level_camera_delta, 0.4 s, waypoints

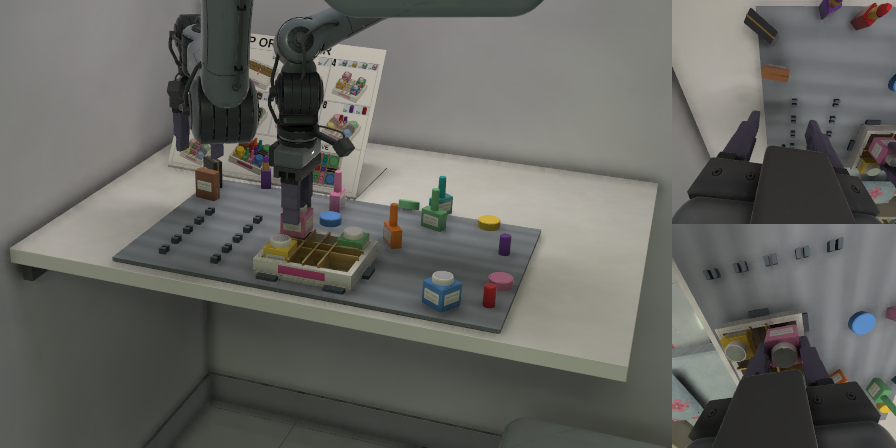R -46 681 1607, 0 100 0, 33 0 94, 43. L -231 634 1782, 0 100 0, 87 0 -49, 66. Base. Camera 767, 1 40 92, 100 -3 0

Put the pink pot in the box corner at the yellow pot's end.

R500510500500499500490 L500500500500499500500 B500500500
